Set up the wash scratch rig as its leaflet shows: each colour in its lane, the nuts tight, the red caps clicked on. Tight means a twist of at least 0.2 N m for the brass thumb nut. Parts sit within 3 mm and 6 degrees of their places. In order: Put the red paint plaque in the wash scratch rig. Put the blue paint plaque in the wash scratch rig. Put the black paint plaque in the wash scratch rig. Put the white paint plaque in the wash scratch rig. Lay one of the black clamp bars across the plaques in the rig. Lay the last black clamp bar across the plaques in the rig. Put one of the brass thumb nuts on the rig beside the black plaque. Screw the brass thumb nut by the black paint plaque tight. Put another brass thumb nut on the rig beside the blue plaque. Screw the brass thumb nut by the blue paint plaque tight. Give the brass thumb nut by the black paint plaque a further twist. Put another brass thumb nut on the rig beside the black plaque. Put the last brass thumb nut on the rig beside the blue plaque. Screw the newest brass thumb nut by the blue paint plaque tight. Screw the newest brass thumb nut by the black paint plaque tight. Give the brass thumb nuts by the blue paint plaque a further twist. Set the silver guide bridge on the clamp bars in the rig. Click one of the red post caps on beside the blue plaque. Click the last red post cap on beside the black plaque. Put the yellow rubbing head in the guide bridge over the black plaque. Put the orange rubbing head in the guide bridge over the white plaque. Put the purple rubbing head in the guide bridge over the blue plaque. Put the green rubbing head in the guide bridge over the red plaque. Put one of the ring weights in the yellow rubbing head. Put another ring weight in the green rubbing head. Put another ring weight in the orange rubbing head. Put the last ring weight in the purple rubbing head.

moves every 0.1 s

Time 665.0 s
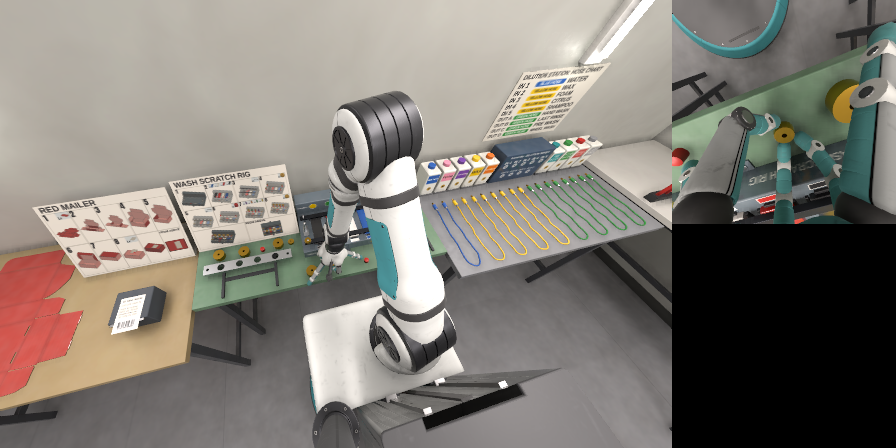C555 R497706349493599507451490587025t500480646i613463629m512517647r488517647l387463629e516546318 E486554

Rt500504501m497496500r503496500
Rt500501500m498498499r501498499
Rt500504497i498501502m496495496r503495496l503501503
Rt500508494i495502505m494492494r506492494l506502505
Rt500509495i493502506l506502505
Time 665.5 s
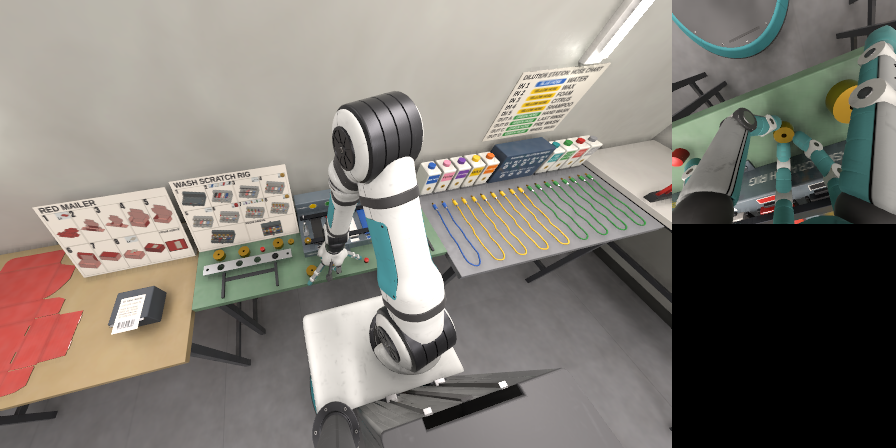C555 R497706349493600507451490587022t500481645i610464632m511515646r488515646l391464632e516546318 E486554

Rt500510495i493502506l506502505
R501497500t500509496i494502505l506502505
R501491500i494502505l506502505
R501483500i495502504l506502504
R501475500l506502504
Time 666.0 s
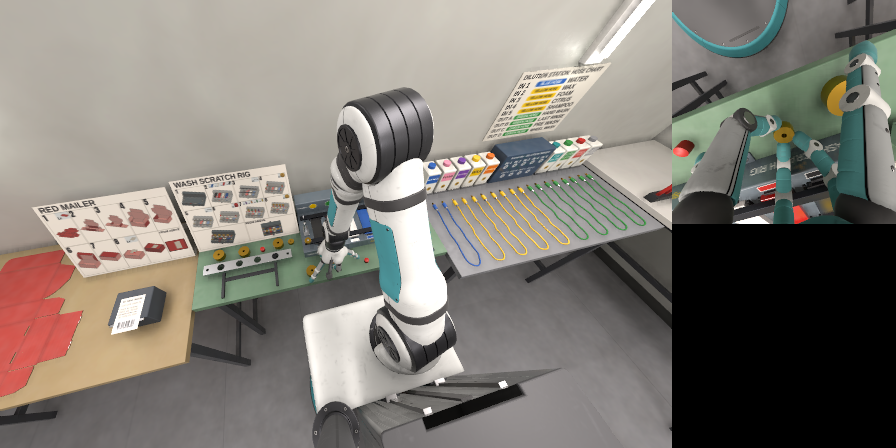C555 R497702349493599507451490587022t500481646i601467639m511515646r488515646l400467639e517544315 E486554

R500470500501501500500l506502504
R498468503501503500500i499500501m495493496l506502504
R494469507501506500500
R490471513502511501500
R487473516503514502500
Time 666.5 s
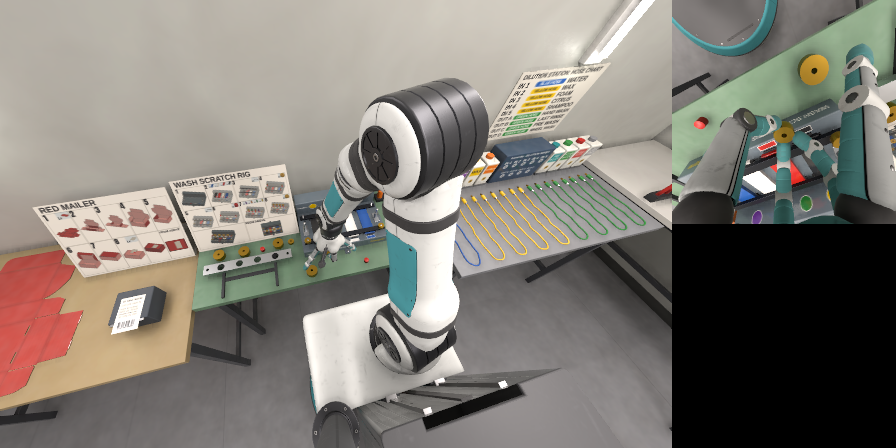C555 R493685353493599511463487592022t500481646i600467640m511515646r488515646l406469643e524536302 E486554

R485475516504515502500
R485479518503513501500
R485487522502509501500
R485493527502507501500t500510495i499500500r506495497
R486496528501506501500
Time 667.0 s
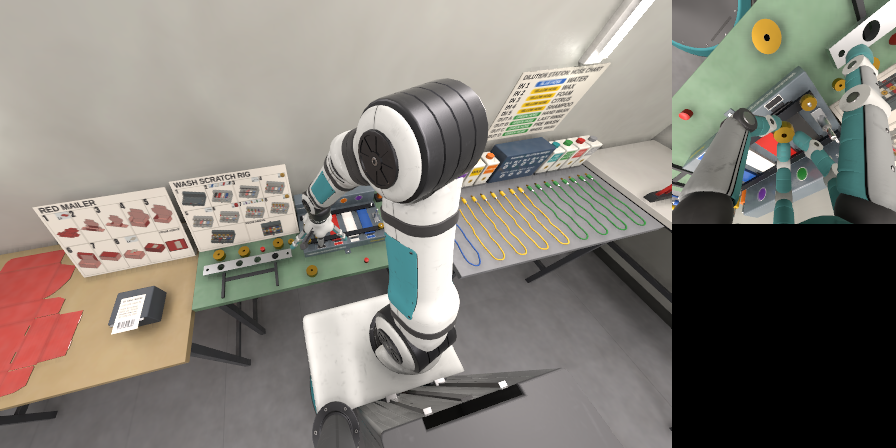C555 R485678364494598517480482596022t500481646i599468640m511515646r488515646l406469644e523536300 E486554

R486497529501505501500i499501501
R484497530502505501500t500509495i496502502r506494496
R483496530502505501500
R483497529501504501500i498500501
R483497529501504501500i497501501
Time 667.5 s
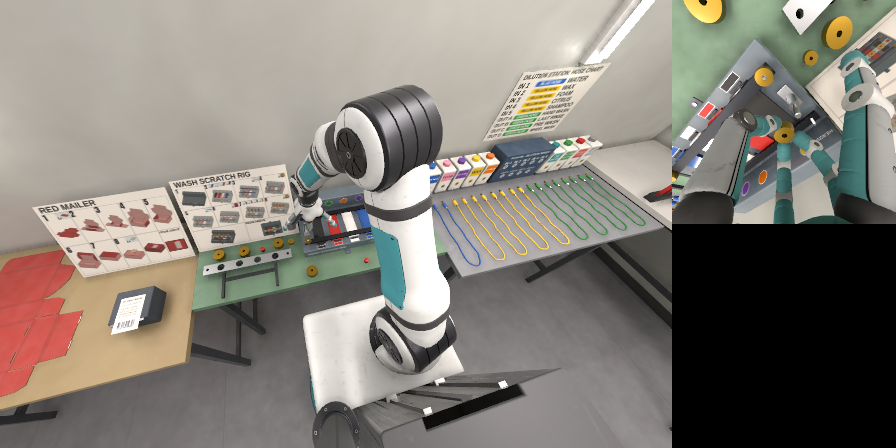C555 R475677382494598519490480598022t500482645i596469642m512515646r489516646l406469644e517541309 E486554

R483498530502505501500i496501502
R483499529502505501500i497501502
R484502527501505501500i496501502
R487507522501504501500
R494514511i499500500
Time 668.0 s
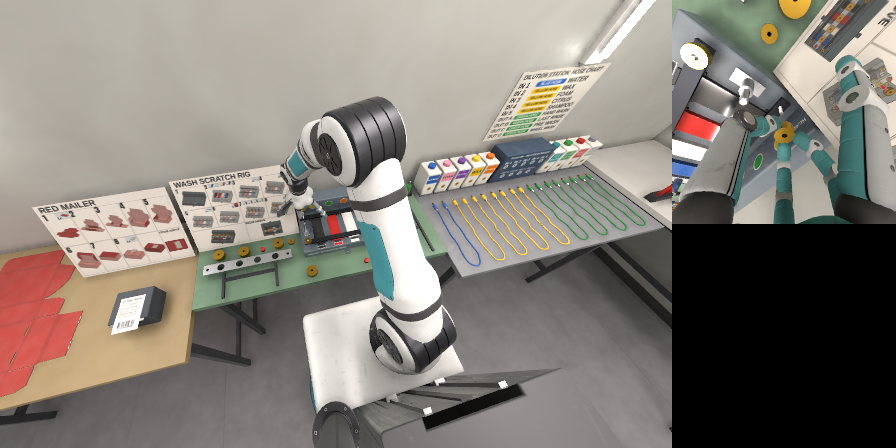C555 R466679396495598521499479598022t500482645i590471645m512515646r489516646l406469644e511548318 E486554

R499516502i499500500
R501512499
R501507499
hold
R501499499
hold
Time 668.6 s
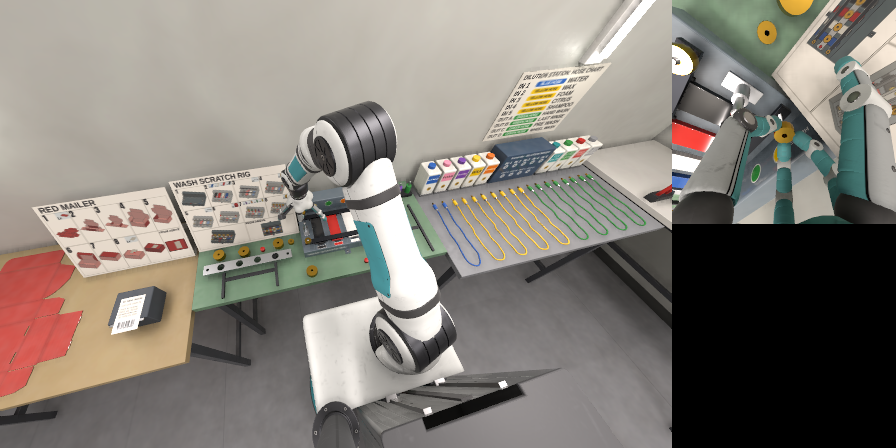C555 R466684396495598522499478598022t500482645i589471645m512515646r489516646l406469644e509551321 E486554

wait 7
R501500499
R502501499
R502502500
R502502500
R502503499
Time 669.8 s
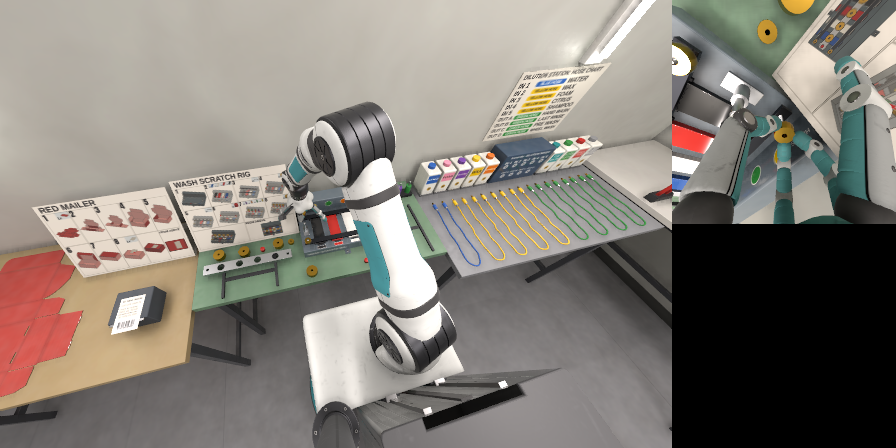C555 R466685396495597522499478598022t500482645i589471645m512515646r489516646l406469644e509552322 E486554

R502504499
hold
R501500500
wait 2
R502499499
Rm493493495
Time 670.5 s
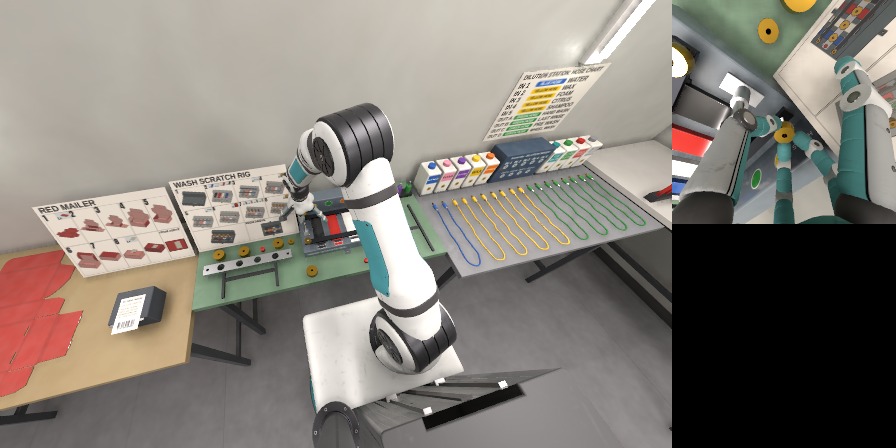C555 R467687396495597522499478598022t500482645i589471645m512515646r489516646l406469644e508553323 E486554

hold
hold
hold
hold
R500499499500502500500
R500499499500503500500
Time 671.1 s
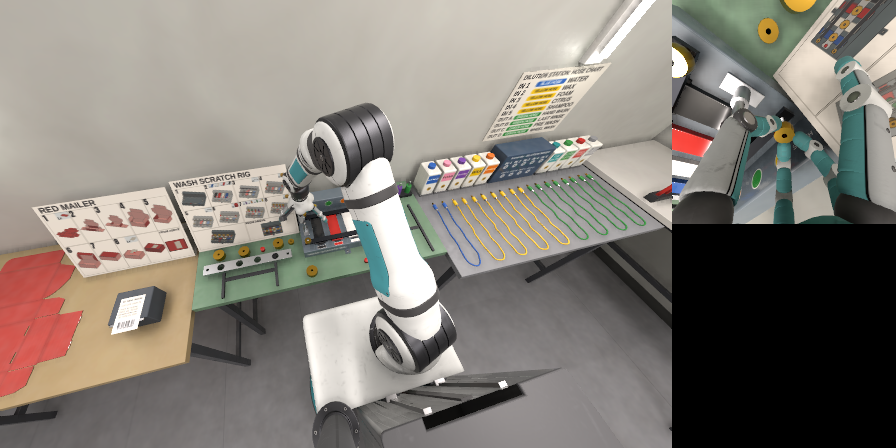C555 R467687396495597522499478598022t500482645i589471645m511516646r489516646l406469644e508553323 E486554

R500500500
R501501500
R501499499
Rm495493496
hold
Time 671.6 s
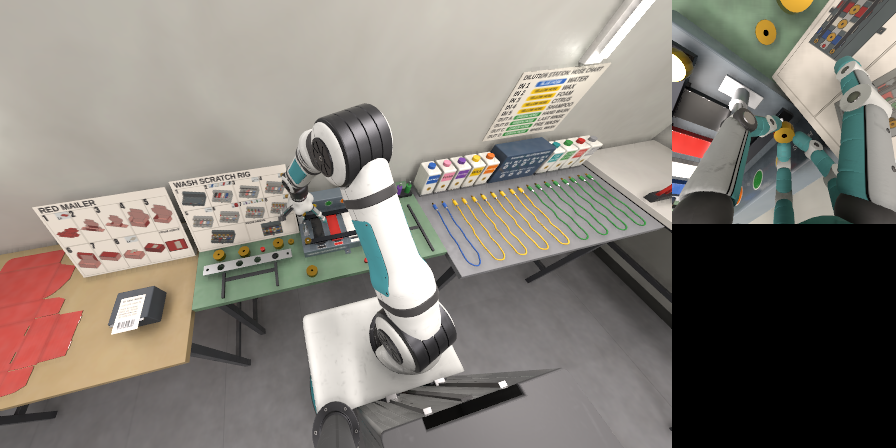C555 R466687396496597522501478598022t500482645i589471645m511516646r489516646l406469644e508553323 E486554

hold
hold
hold
R502499500
hold
hold
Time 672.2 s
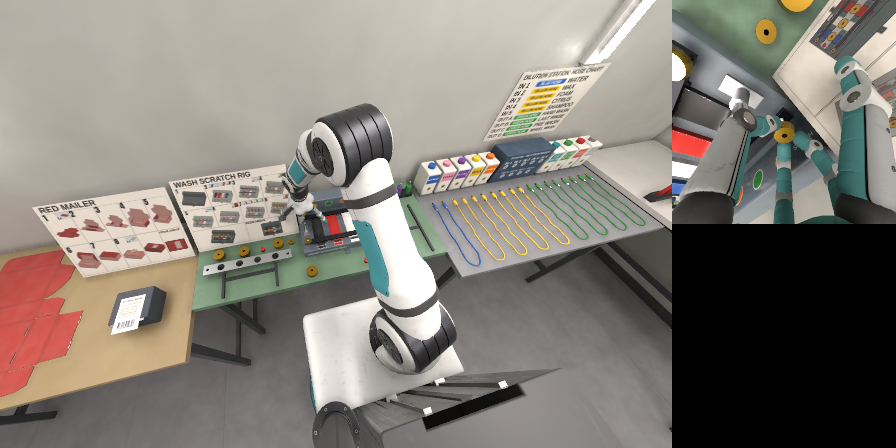C555 R466687396496598522501478598022t500482645i589471645m512515646r489516646l406469644e508553323 E486554

hold
hold
hold
hold
hold
hold
R501500500
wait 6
R501500499
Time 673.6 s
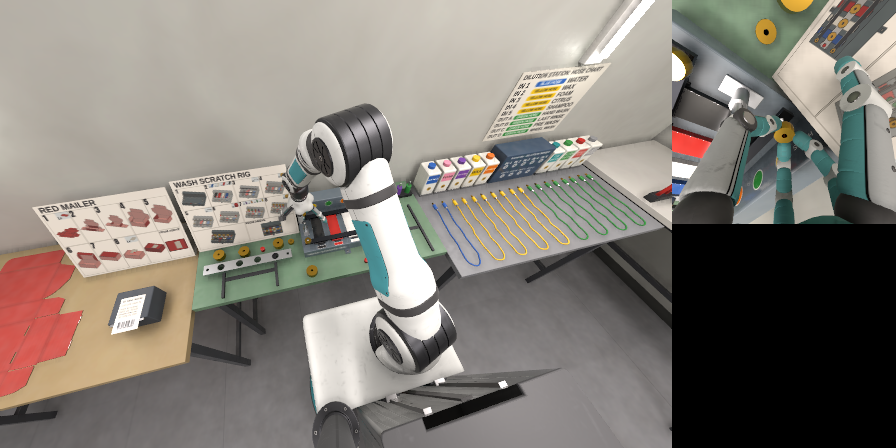C555 R466687396496598522501478598022t500482645i589471645m512515646r489516646l406469644e508553323 E486554

hold
hold
hold
R502499499
hold
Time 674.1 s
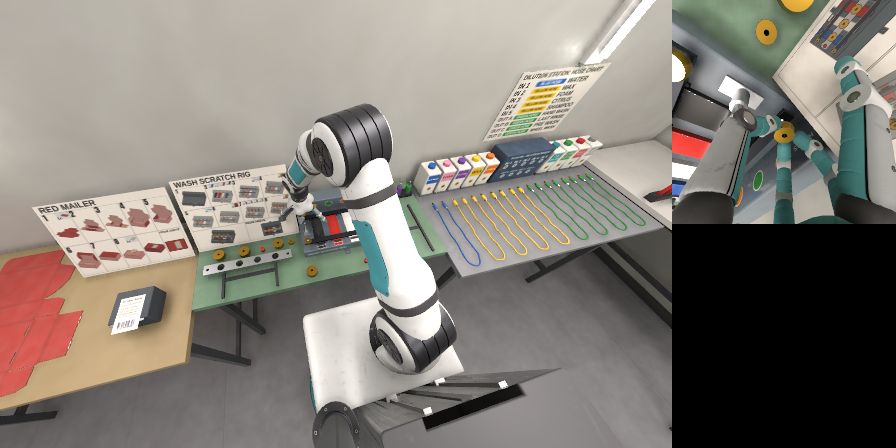C555 R466688396496598522501478598022t500482645i589471645m512515646r489516646l406469644e508553323 E486554

R501500499
R501500499
R501500499
R502500499
hold
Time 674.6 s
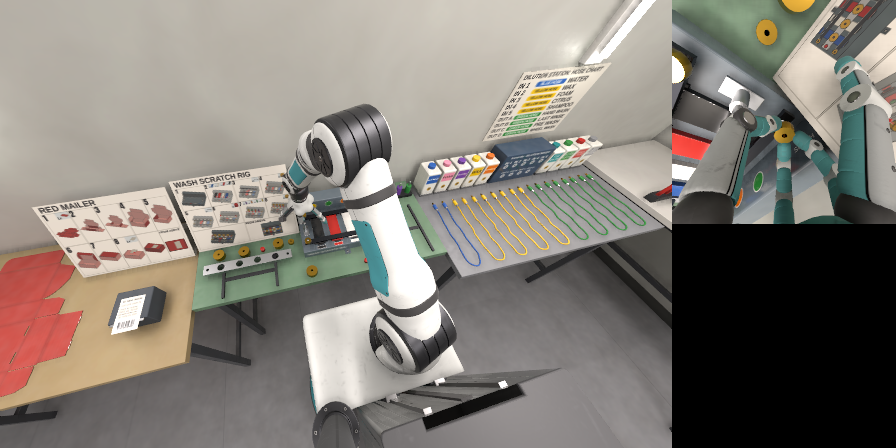C555 R466688396496597522501478598022t500482645i589471645m512515646r489516646l406469644e508553323 E486554

R501500499
R501500499
hold
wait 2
R501500499t500510495m493494496
hold
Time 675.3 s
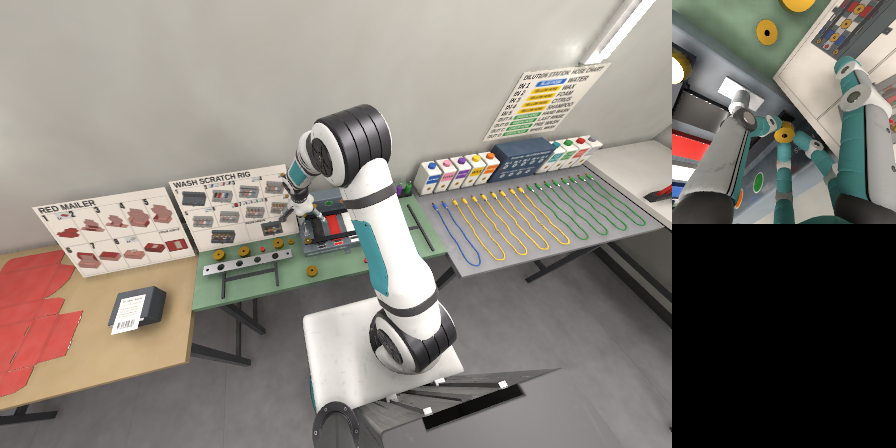C555 R466688396496597522501478598022t500482645i589471645m512516646r489516646l406469644e508553323 E486554

hold
hold
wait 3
R502500500
hold
hold
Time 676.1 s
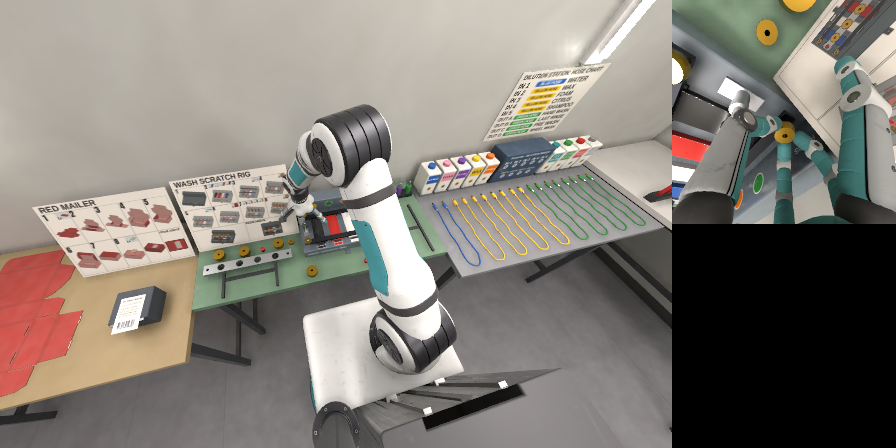C555 R467689396495597522501478598022t500482645i589471645m512516646r489516646l406469644e508553323 E486554

Rt500507497m495495497r504496498
Rt500502499m498498499r502499499
Rt500499500m500501500r500501500
Rm500501500
Rm501501500r499501500
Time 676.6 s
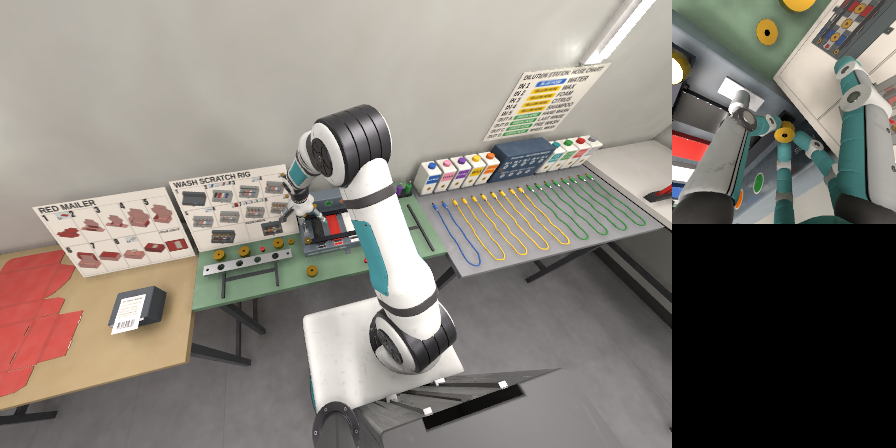C555 R467689396495597522501478598025t500480646i589471645m512516647r488517646l406469644e508553323 E486554

hold
hold
Rm500502500
hold
Rt500500499
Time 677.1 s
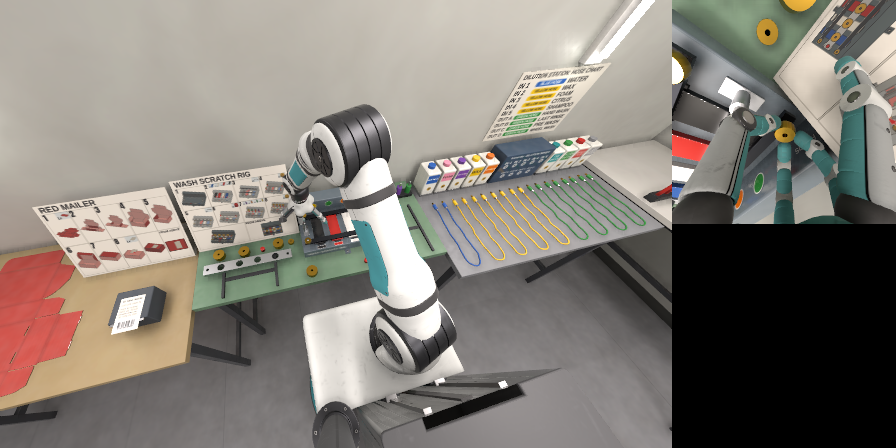C555 R467689396495597522501478598025t500480646i589471645m513516646r488518646l406469644e508553323 E486554

hold
Rm500503500
hold
hold
R500499500
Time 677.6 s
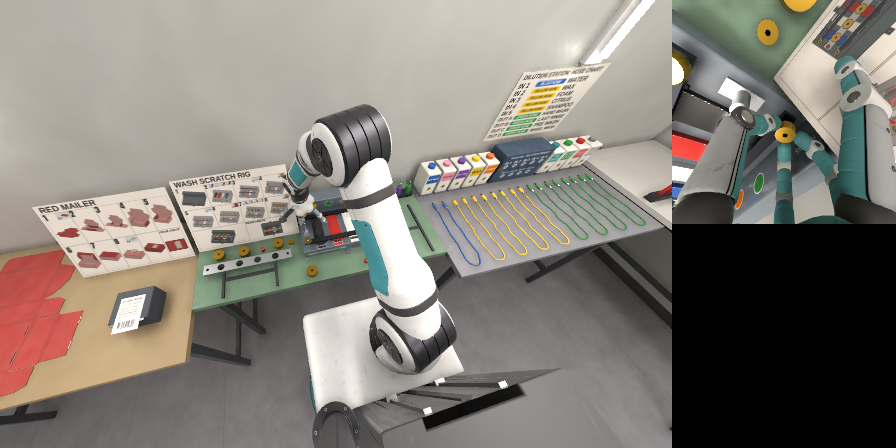C555 R467689396495597522501478598025t500480645i589471645m512516646r488518646l406469644e508553323 E486554

R500498500
R500496500m501503501
R501494501
R501492501m501503501
R501490500
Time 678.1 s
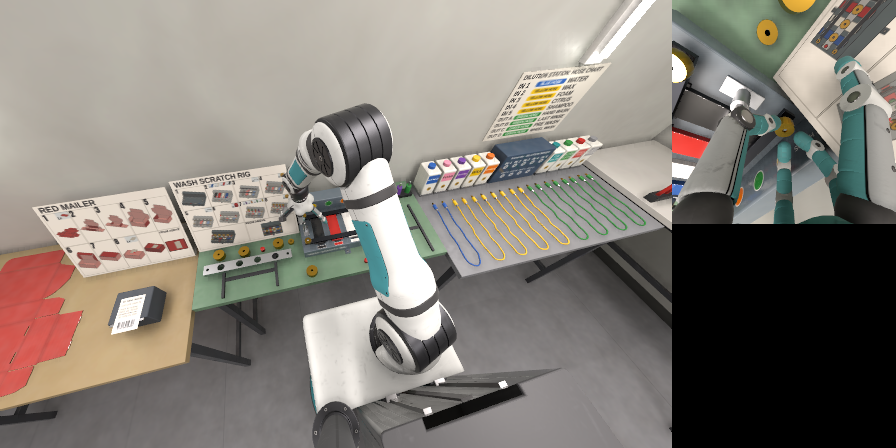C555 R467687396496597522501478598026t500480645i589471645m512517646r488518646l406469644e508553323 E486554

R501487499
R502486498
R502491498t500499501i511497494m501500500l491497494
Rt500498501i515495491m500499500l489497493
R501499499i516495490l489497492
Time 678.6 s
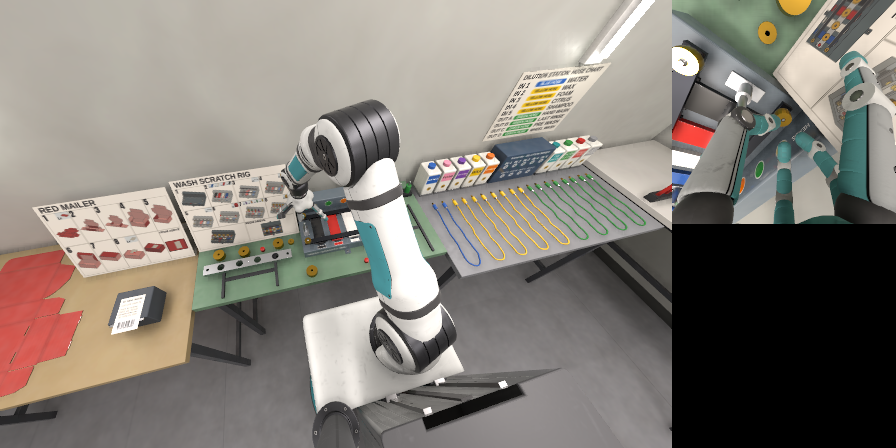C555 R467683396496597522501478598028t500479646i597468641m513519647r488518646l400467640e509550320 E486554

Rt500499501i514496490r499500500l491497493
R501498499t500499501i510497492
R501492496
R502485492i504499497l495498496
R502481487500498500500i502499498
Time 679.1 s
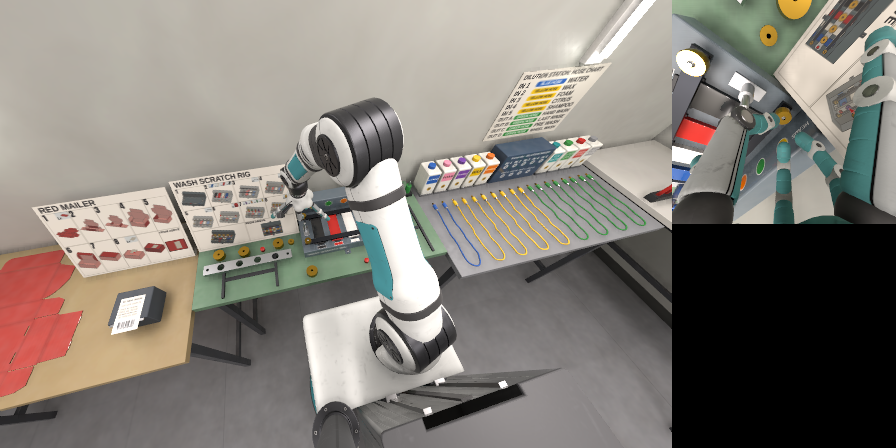C555 R467681394496598522501478598029t500478647i611464631m513519647r487518646l394465635e511548318 E486554

R501481484500496500500
R501486483499490499500l496499496
R501492485498486498500
R502497491499490498500l497499497
R501498497
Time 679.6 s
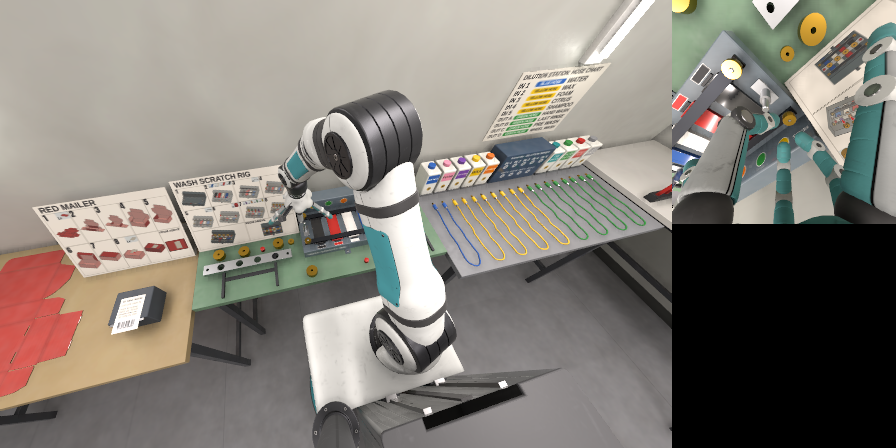C555 R467674387494598520485480597029t500478647i613463629m513519647r487518647l388464630e513544312 E486554

hold
hold
R500498493499493499500t500498500m501501500r499502500
R498497486498486498500t500495500m503504500r497504500
R498497482498483498500t500492500m505506500r495507500
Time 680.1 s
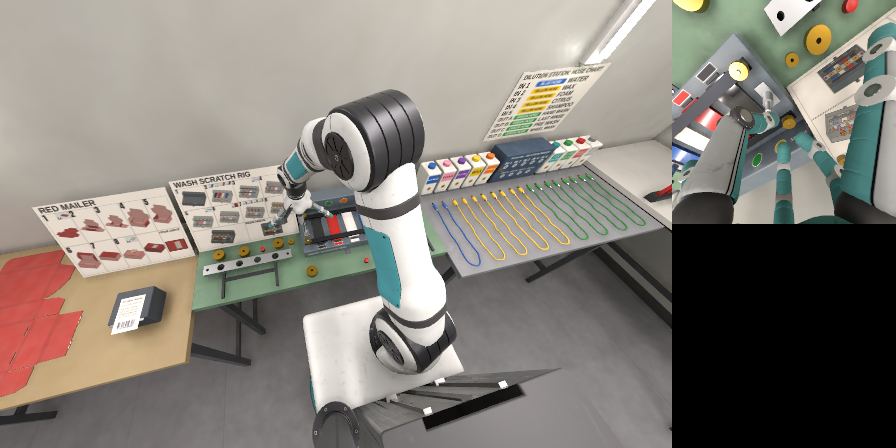C555 R466673384494598518474481595032t500476647i613463629m514519647r486519646l387463629e513543311 E486554

R499497482498482498500t500490500m507509500r494509500
R499497483498482498500t500489500m507509500r493510500
R500498483498483497500t500488500m507510500r493510500
R499498483498483498500t500488500m507510500r493510500
R499498483498483498500t500488500m507510500r493510500
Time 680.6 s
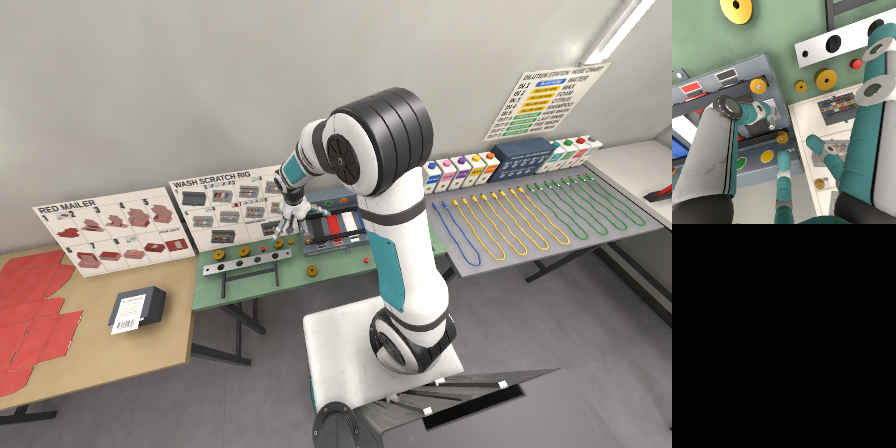C555 R465672375493599512444486581064t500459647i613463629m523532647r477532646l387463629e514541307 E486554

R499498483498483498500t500489500m507510500r493510500
R498498484498483498500t500489500m507510500r493510500
R496498485499483498500t500489500m507510500r493510500
R496499486499483498500t500489500m508510500r493510500
R497499489499482500500t500488500m508510500r493510500
